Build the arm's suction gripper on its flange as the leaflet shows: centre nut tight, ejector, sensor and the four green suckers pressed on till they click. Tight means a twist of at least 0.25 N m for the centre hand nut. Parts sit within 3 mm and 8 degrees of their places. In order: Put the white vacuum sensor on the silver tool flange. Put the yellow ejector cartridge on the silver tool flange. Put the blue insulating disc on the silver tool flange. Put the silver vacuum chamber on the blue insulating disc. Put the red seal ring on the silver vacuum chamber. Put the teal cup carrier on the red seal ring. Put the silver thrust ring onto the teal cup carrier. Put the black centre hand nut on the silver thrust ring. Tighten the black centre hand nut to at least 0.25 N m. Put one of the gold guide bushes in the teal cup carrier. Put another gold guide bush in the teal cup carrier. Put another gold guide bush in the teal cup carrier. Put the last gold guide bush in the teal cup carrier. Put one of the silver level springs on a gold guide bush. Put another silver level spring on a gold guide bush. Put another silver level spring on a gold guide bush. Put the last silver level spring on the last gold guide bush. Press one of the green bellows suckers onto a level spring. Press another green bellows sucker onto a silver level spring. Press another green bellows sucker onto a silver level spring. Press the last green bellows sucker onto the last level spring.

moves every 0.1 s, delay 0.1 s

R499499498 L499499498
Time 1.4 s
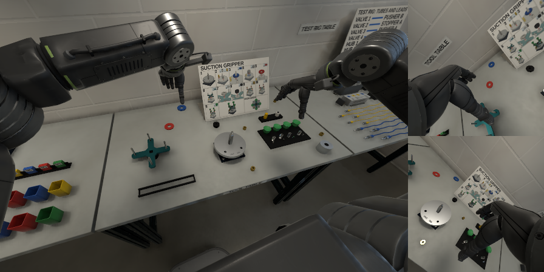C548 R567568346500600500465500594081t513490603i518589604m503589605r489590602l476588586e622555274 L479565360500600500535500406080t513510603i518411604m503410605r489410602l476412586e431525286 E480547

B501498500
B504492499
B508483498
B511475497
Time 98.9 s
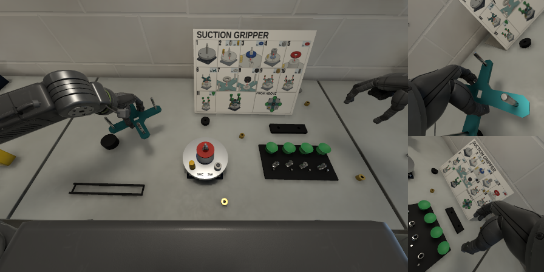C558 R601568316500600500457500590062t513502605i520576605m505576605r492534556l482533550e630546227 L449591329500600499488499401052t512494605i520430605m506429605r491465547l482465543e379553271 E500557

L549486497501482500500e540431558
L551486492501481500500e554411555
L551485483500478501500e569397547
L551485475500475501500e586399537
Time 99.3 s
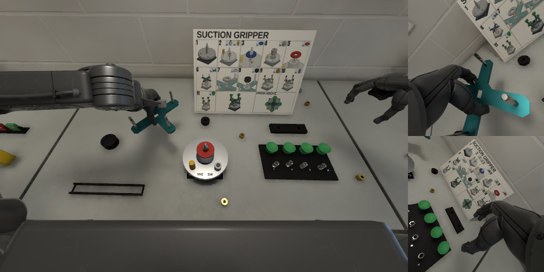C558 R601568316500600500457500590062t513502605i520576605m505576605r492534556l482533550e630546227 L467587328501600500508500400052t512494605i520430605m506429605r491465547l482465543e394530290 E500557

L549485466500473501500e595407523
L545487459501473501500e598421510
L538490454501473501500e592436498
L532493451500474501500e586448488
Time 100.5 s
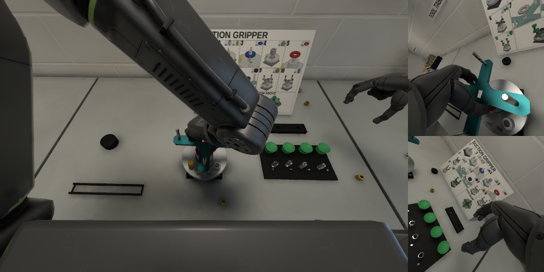C558 R600568316500600500457500590062t513502605i520576605m505576605r492534556l482533550e629546227 L501585303499600500569501428052t512494605i520430605m506429605r491465547l482465543e460495292 E500557

L500502498
hold
hold
hold
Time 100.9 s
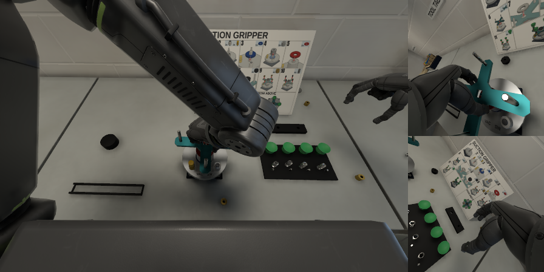C558 R600568316500600500457500590062t513502605i520576605m505576605r492534556l482533550e629546227 L502586303499600500569500428052t512494605i520430605m506429605r491465547l482465543e461495292 E500557

hold
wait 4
L497498499499499499500
L495497499497498497500
L495497500496498496500
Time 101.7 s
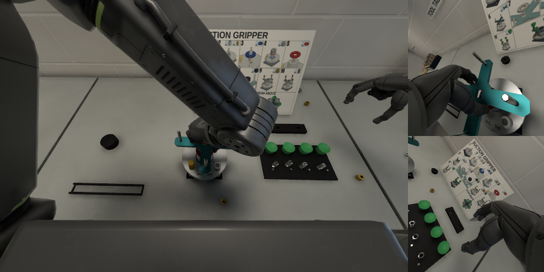C558 R600568316500600500457500590062t513502605i520576605m505576605r492534556l482533550e629546227 L501586303500600499570499428052t512494605i520430605m506429605r491465547l482465543e459495293 E500557

L496500500e488506507
L497503500499499498500e493508508
L498505499e498509508
L499506499
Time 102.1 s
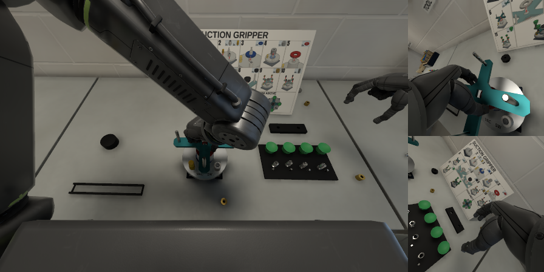C558 R600568316500600500457500590062t513502605i520576605m505576605r492534556l482533550e629546227 L501587303503600497570495429052t512494605i520430605m506429605r491465547l482465543e456497295 E500557

L499506498
L499506499
L499506499
L499506499e502507505
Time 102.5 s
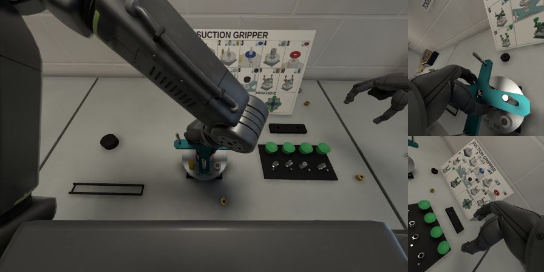C558 R600568316500600500457500590062t513502605i520576605m505576605r492534556l482533550e629546227 L501589303503600497571495429052t512494605i520430605m506429605r491465547l482465543e457498296 E500557

L499507499e502508506
L499507499e502508506
L499506499
L499506499
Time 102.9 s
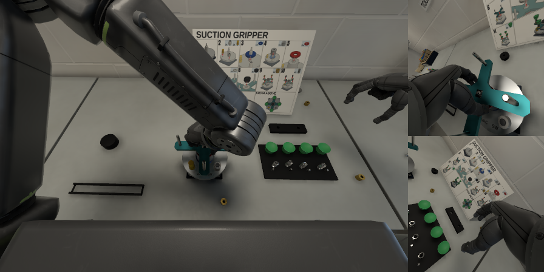C558 R600568316500600500457500590062t513502605i520576605m505576605r492534556l482533550e629546227 L501591303503600497571495429052t512494605i520430605m506429605r491465547l482465543e458501298 E500557

L499506498
L499506499
L499505499
L499505499
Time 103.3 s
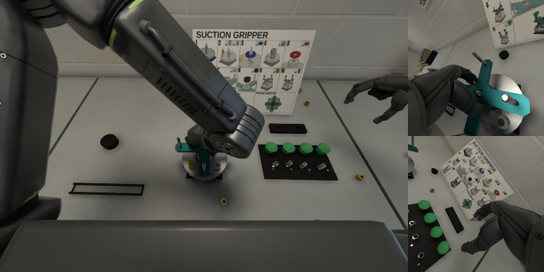C558 R600568316500600500457500590062t513502605i520576605m505576605r492534556l482533550e629546227 L501594303504600497571495429052t513494605i520430605m506429605r491465547l482465543e459502299 E500557

L499504499
L499504499
hold
hold
